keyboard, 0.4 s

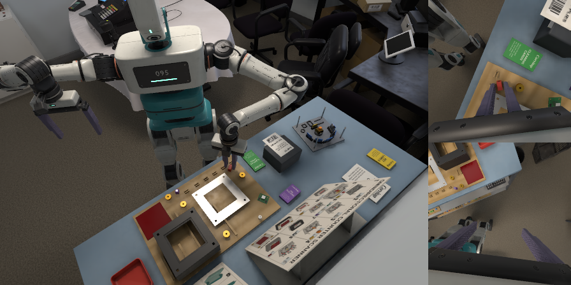R -523 624 574, 0 100 0, -100 0 -8, 128. L 3 887 585, 0 100 0, 93 0 -37, 24. Base. Camera 930, -6 78 62, 100 7 0

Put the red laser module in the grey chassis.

L> f7
